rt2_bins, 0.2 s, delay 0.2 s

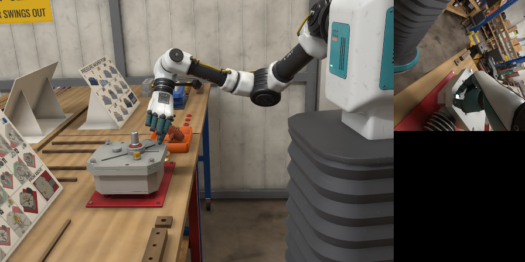R 458 -356 1018, 28 1 -96, -4 100 0, 1, tips 15 36 125, 16 60 126, 6 43 74, -10 40 66, -22 39 59. Base. Camera 444 833 1442, -8 -94 -32, -99 10 -4

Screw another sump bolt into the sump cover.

0 128 128 128 126 126 81 255 128 129 128 128 127 128 128 128 127 128 128 127 128 128 127 128 128 128
